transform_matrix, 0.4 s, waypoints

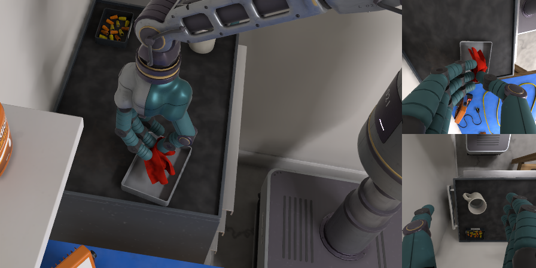R 654 -231 192, 0 0 -100, 0 100 0, 202, tips 0 -119 232, 37 116 235, 0 116 235, -37 116 235. L 774 260 125, 0 1 -100, -98 22 0, 1, tips 0 34 227, 37 8 229, 0 5 230, -37 8 229. Camera 715 917 1079, -5 -59 -81, -98 -11 14
right matrix: -1.000 0.000 -0.001 0.654 0.000 1.000 -0.001 -0.231 0.001 -0.001 -1.000 0.192; gripper: 0.202; thumb: 0.000 -0.119 0.232; index: 0.037 0.116 0.235; middle: 0.000 0.116 0.235; ring: -0.037 0.116 0.235
left matrix: -0.222 -0.975 0.003 0.774 -0.975 0.222 0.007 0.260 -0.008 -0.001 -1.000 0.125; gripper: 0.001; thumb: 0.000 0.034 0.227; index: 0.037 0.008 0.229; middle: 0.000 0.005 0.230; ring: -0.037 0.008 0.229

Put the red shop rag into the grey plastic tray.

right matrix: -1.000 -0.001 -0.001 0.656 -0.001 1.000 -0.001 -0.231 0.001 -0.001 -1.000 0.191
left matrix: -0.222 -0.975 -0.007 0.770 -0.975 0.222 0.003 0.262 -0.001 0.007 -1.000 0.073; gripper: 0.000; thumb: 0.000 0.033 0.226; index: 0.037 0.009 0.228; middle: 0.000 0.008 0.229
